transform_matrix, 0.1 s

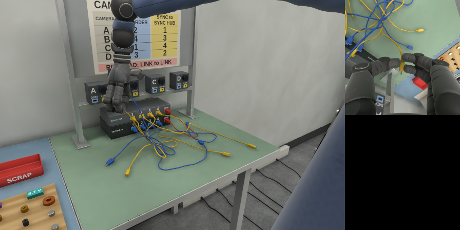R 826 83 988, -5 14 -99, -70 70 14, 3, tips 0 -15 159, 15 8 160, -15 13 160. Base. Camera 63 336 1296, 78 -50 -38, -53 -85 2
matrix: -0.713 -0.699 -0.050 0.826 -0.698 0.702 0.142 0.083 -0.064 0.136 -0.989 0.988; gripper: 0.003; thumb: 0.000 -0.015 0.159; index: 0.015 0.008 0.160; middle: -0.015 0.013 0.160
base: 0.000 0.000 0.000

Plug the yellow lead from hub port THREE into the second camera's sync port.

matrix: -0.896 -0.441 -0.044 0.832 -0.441 0.875 0.199 0.041 -0.049 0.198 -0.979 1.010; gripper: 0.000; thumb: 0.000 0.000 0.149; index: 0.015 -0.003 0.153; middle: -0.015 0.000 0.153
